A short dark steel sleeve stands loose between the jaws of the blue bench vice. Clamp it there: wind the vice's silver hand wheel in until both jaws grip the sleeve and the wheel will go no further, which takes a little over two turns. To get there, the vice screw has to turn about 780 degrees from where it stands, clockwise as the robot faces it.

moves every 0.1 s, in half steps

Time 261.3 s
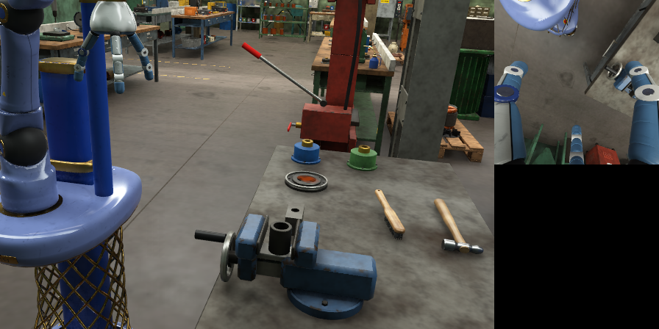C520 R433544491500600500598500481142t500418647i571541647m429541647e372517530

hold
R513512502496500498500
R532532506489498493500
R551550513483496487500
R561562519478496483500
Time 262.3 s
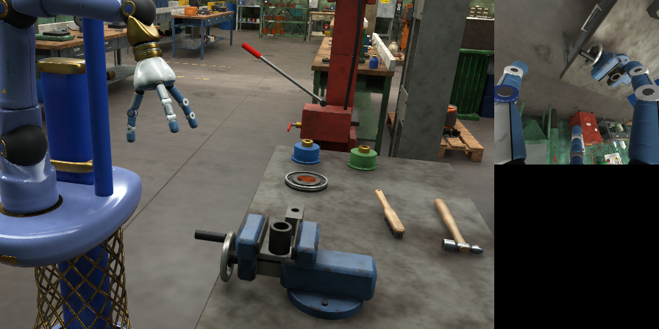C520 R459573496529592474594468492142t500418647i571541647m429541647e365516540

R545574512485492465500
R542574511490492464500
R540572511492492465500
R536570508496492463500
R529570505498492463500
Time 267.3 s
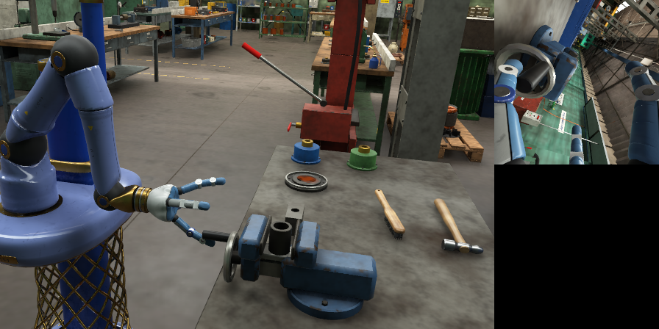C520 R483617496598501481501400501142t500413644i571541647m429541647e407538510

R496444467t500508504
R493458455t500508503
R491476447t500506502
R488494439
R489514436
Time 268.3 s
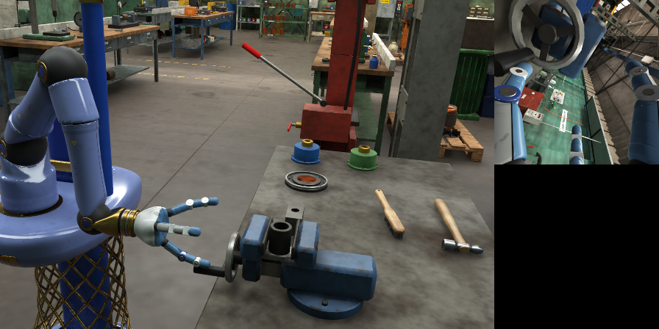C520 R480624474598500481500400500142t500423648i571541647m429541647e404543499

R503558520t500493497
R506552536t500492497
R510538550
R512522561t500495498
R514504564
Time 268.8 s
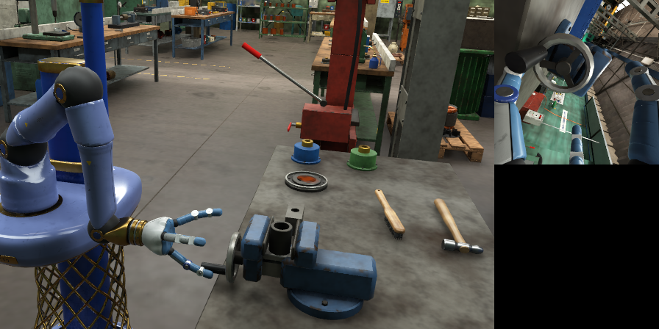C520 R482633484598500480500400501142t500417646i571541647m429541647e413552497

R516488563e515488535
R514470557
R512456549
R507446534t500502501
R504438518t500504502
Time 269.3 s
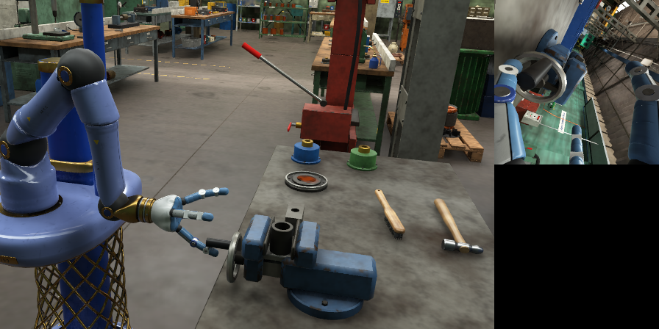C520 R485624496598501480501400501142t500412644i571541647m429541647e411544506

R502434499t500505502
R500436481t500507503
R497444464t500508503
R492456453t500508504
R489474444t500507503
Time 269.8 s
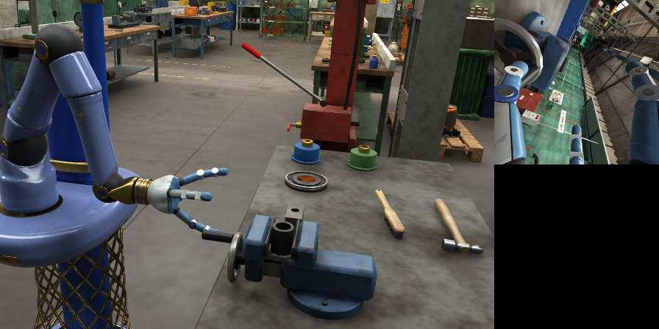C520 R484610489598500481500400500142t500420647i571541647m429541647e399533510

R488492439
R490508443
R492520449t500499500
R493524462t500498499
R495522477
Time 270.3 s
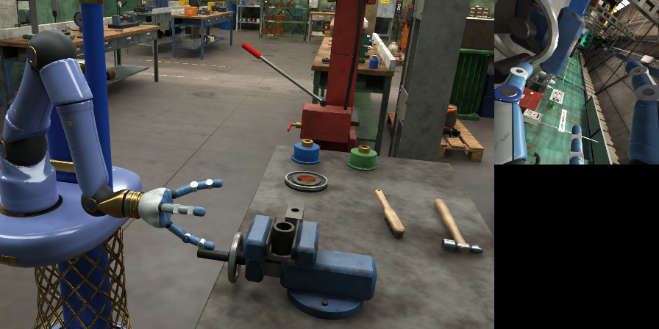C520 R482612477598500481500400500142t500423649i571541647m429541647e398535504

R498514489t500495498
Rt500494498
Rt500493498
Rt500493497
Rt500493497
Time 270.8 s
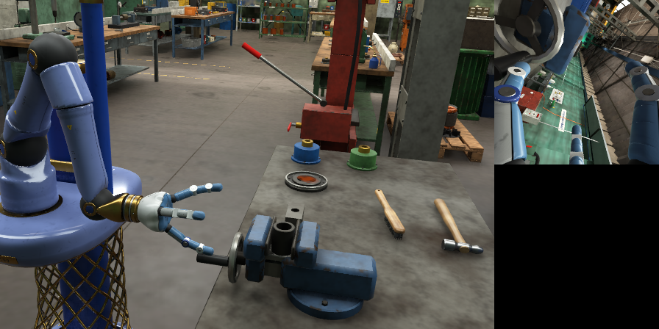C520 R482614476598500481500400501142t500421648i571541647m429541647e399537502

hold
R498502501t500493497
R499508498
R499512498t500493497e511508498
R499514498t500492497
R501516497t500490496
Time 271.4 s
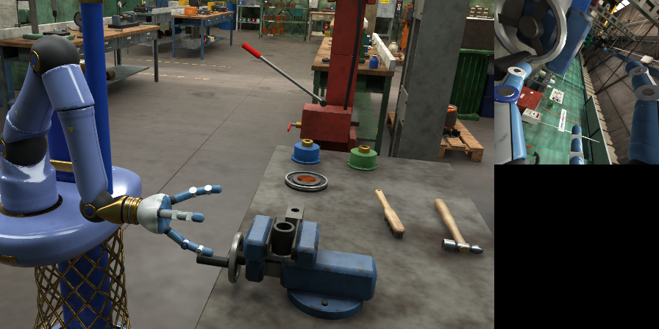C520 R482615475598500481500400501142t500423648i571541647m429541647e400538502

R501516497t500488495
R501516497t500486495
R501518497t500485494
R502520496t500483493
R502520496
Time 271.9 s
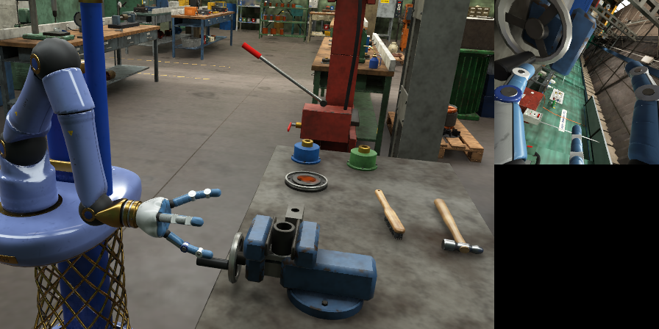C520 R482617475598500481500400501142t500426649i571541647m429541647e401539500

R502522496t500480492
R502524496t500479491
R504526495
R503502498t500475489
Rt500474488
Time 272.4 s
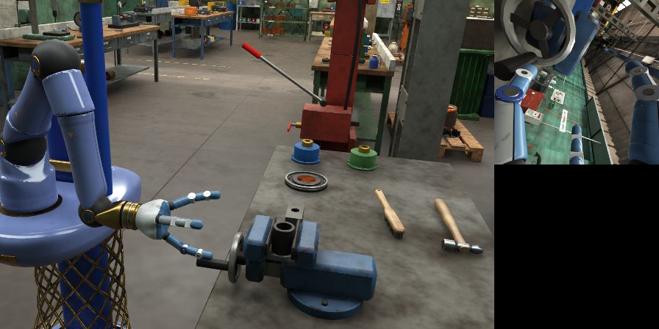C520 R482618475598501480501400500142t500427649i571541647m429541647e401539500

Rt500476488
hold
R499512498t500479490
Rt500480491
hold
R498502501501500506500t500482492
R498484504503500512500
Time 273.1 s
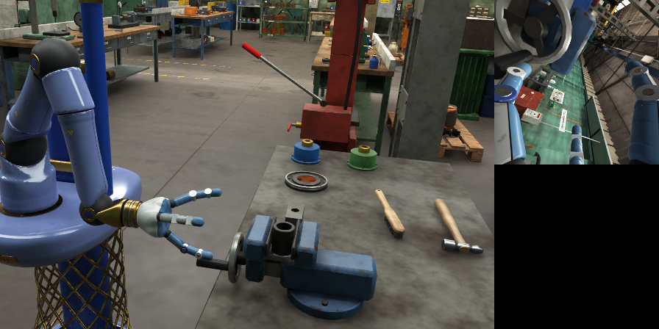C520 R482616474598501480501400500142t500421647i571541647m429541647e400538501

R482466509503500517500t500484493
R467456511504500521500t500489495
R461446510504500521500t500500501
R465442505503500517500t500509505
R473436502502500515500t500511506
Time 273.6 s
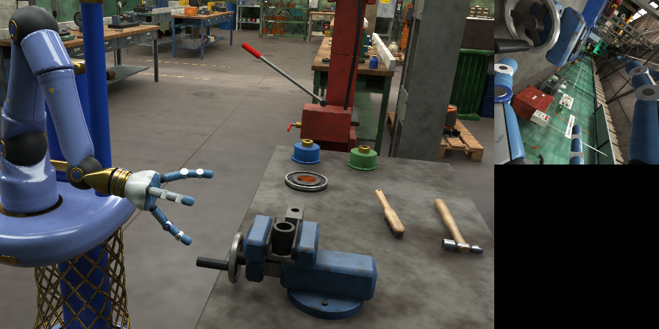C520 R474605477596518481517402497142t500410643i571541647m429541647e383523516

R482428502501500513500t500508504
R489430502502500511500t500504502
R494442501503500508500
R498464501
R500484500
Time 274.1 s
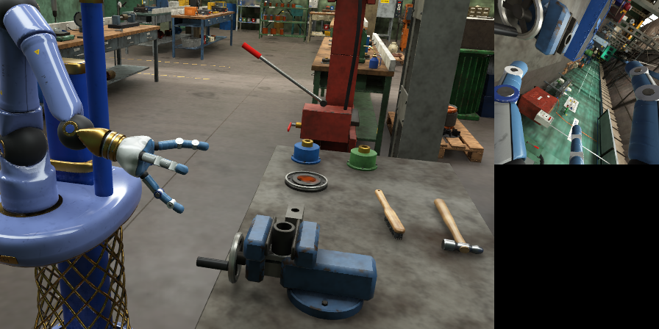C520 R471590477595526481526403495142t500418647i571541647m429541647e369517530

hold
hold
hold
hold
hold
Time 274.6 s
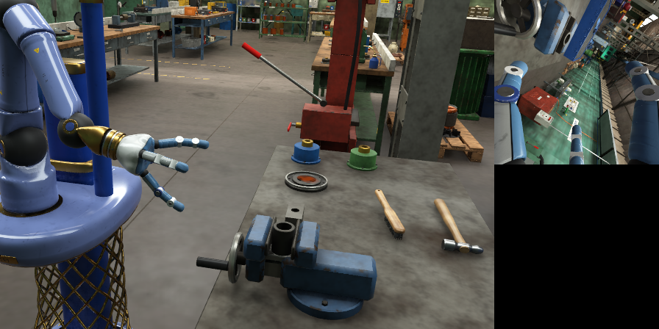C520 R471589477595526481526403495142t500418647i571541647m429541647e369517530

hold
hold
hold
hold
hold
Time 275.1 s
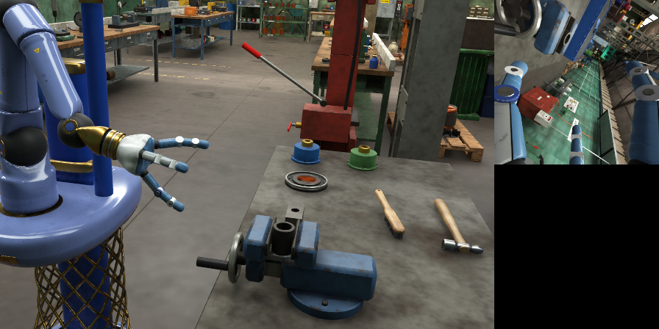C520 R471589477595526481526403495142t500418647i571541647m429541647e369517530

done
